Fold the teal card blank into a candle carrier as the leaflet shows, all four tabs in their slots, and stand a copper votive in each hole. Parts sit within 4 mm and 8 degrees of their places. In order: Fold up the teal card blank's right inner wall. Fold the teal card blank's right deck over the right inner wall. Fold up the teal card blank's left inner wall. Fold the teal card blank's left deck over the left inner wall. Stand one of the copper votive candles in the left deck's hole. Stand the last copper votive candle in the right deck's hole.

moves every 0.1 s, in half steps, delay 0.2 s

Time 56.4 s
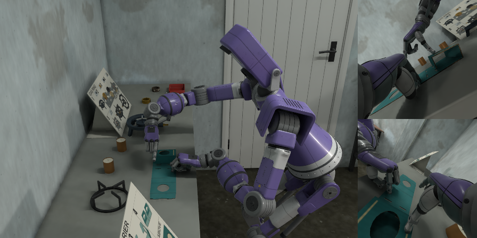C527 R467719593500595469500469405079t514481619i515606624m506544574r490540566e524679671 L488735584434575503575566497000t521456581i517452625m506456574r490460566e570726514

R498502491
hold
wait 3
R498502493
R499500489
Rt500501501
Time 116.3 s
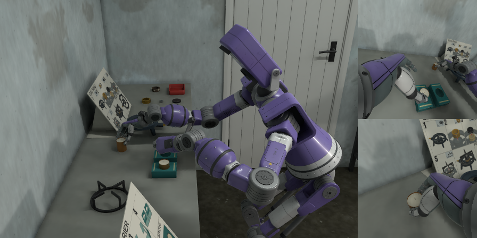C527 R421724638454574451427500568028t515516624i515573625m506544573r490540565e534706661 L482688562499565576600500502052t515499624i515408626m506457574r490459566e561676476

Rm500500497r500500497
R500494500m500500497
R500466500t501518497m500500497r500501497
R502436499
R514418493500494500500m500500497r500501497
R533422484500486500500e499484527 L500500500
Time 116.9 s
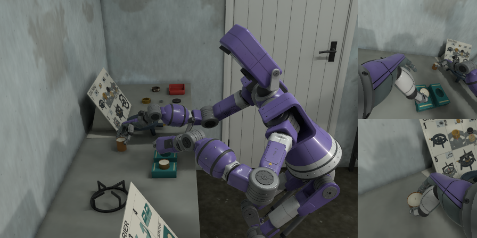C527 R421719638454574451427500568027t515517624i516574625m506544567r490541560e532704662 L482688562499565576600500502052t515499624i515408626m506457574r490459566e561676476

R559442472500476500500m500500497r500501497
R584474462501468498500
R597496455499464498500
R597498453498462499500m500501499r500501499
R600500452498460499500
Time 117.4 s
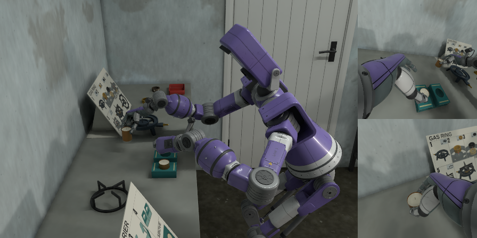C527 R436706631464575444416499554027t515517624i516573625m506544564r490542556e538706670 L482688562499565576600500501052t515499624i515408626m506457574r490459566e561676476

R602502451501458498500
R600502452501460498500e536514535
R598502451498460499500e535510532
R595504453498462499500
R588510455499464498500
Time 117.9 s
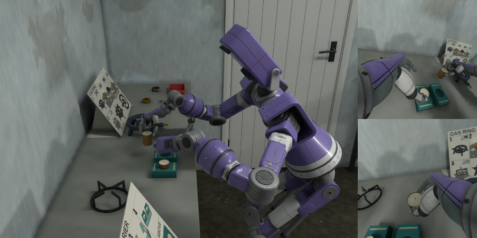C527 R462706618484575435403499523027t515517624i516574625m506545563r490543555e548711678 L482688562499565576600500501052t515499624i515408626m506457574r490459566e561676476

R560528470501476498500
R524542488501488498500
R505532497
R501514498498498499500
hold
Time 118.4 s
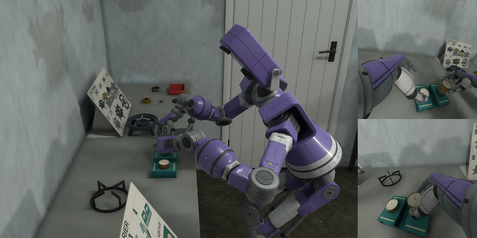C527 R477712610499575434400500502027t515517624i516574625m506545563r490543555e555715681 L482688562499565576600500502052t515499624i515408626m506457574r490459566e561676476

Rt503518497
hold
hold
R500502500
R502506501
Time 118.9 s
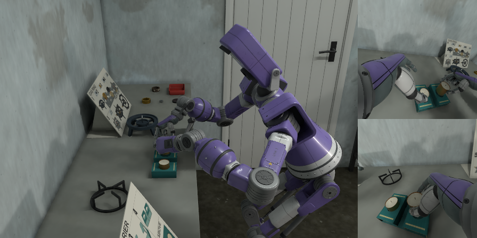C527 R477712610499574433400500502028t516517624i516573625m506545563r490543555e555715681 L482688562499565576600500502052t515499624i515408626m506457574r490459566e561676476

R504510501
R501510502
R499510502
R500512500
R500512500
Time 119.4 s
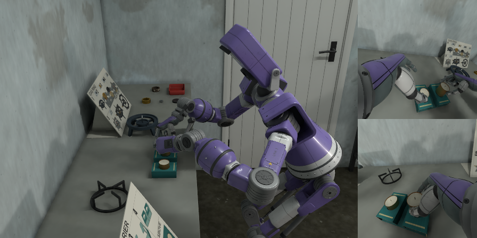C527 R477714610499574433400500502028t516517624i516573625m506545563r490543555e557716681 L482688562499565576600500502052t515499624i515408626m506457574r490459566e561676476

R500512500
R500510500
R501510498
R501510498
R500512500
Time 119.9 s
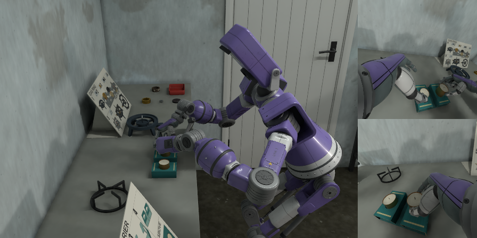C527 R477717610499574433400500502028t516517624i516573625m506545563r490543555e558717681 L482688562499565576600500502052t515499624i515408626m506457574r490459566e561676476

R500510500
R500510500
R500512500
R500512500t500519496i501483496
R500510500
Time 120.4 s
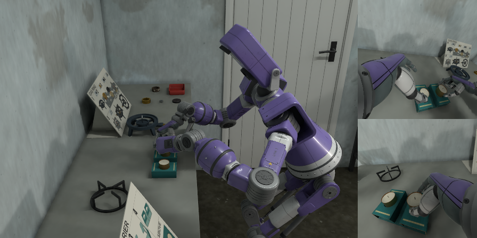C527 R477720610499574433400500502028t516517624i516573625m506545563r490543555e559717680 L482688562499565576600500502052t515499624i515408626m506457574r490459566e561676476

R501510498
R501512498
R500510500
R500508500
hold
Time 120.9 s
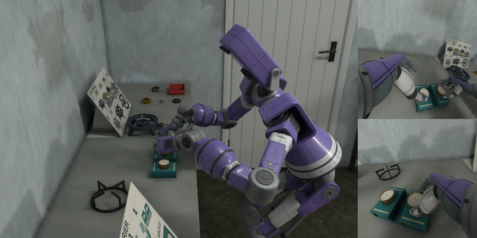C527 R477723610499574433400500502027t515517624i514573625m506545563r490543555e560718680 L482688562499565576600500502052t515499624i515408626m506457574r490459566e561676476

R500500500
hold
hold
hold
hold
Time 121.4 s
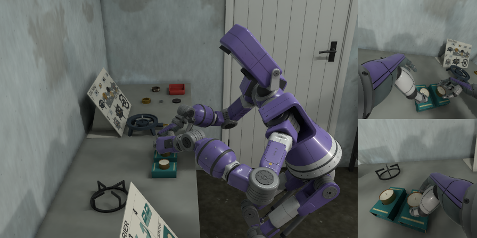C527 R477723610499574433400500502028t515516624i515573625m506545563r490543555e560718680 L482688562499565576600500502052t515499624i515408626m506457574r490459566e561676476

hold
Rt501517497
Rt500508499i501492499
Rt500499500i500501500
hold
Rt500499500i500502500
R500500500t500498500i500502500
Rt500497500i500503500
Rt500492500i500509500m500499505r500498504
Rt500488500i500514500m500500506r500497506
Rt500484500i501517500m500500506r501497507
Rt500485500i501516500m500500506r500499506
Rm500499505r500500504
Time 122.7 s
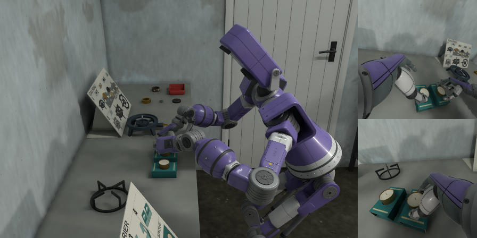C527 R477723610499574433400500502046t515505624i514587625m506544568r490540560e560718680 L482688562499565576600500502052t515499624i515408626m506457574r490459566e561676476

Rr500501503
Ri500501500m500500502
hold
hold
hold
R500486500
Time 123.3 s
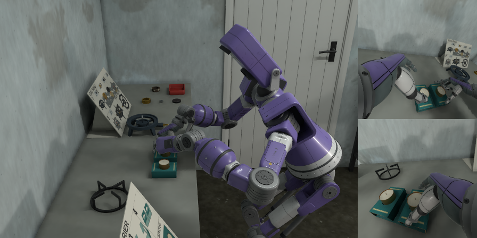C527 R477723610499574433400500502065t515492624i515601625m506544574r490541566e560718680 L482688562499565576600500502052t515499624i515408626m506457574r490459566e561676476

R500464500
R499446502
R500438506
R500434516
R500430531
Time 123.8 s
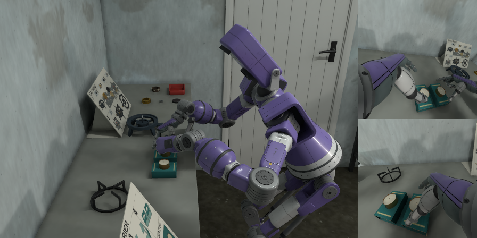C527 R477714610499574433400500502065t515492624i515601625m506544574r490541566e556715681 L482688562499565576600500502052t515499624i515408626m506457574r490459566e561676476

R500428546
R502428554
R501436552
R499450543
R499468527
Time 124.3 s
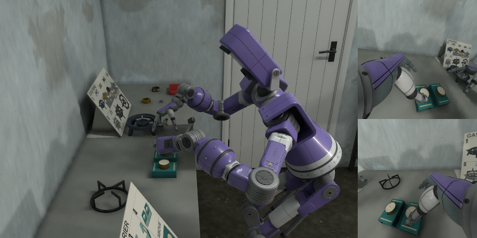C527 R478696621499574433400500502065t515492624i515601625m506544574r490541566e552707688 L482688562499565576600500501052t515499624i515408626m506457574r490459566e561676476

R501484513
hold
hold
hold
hold
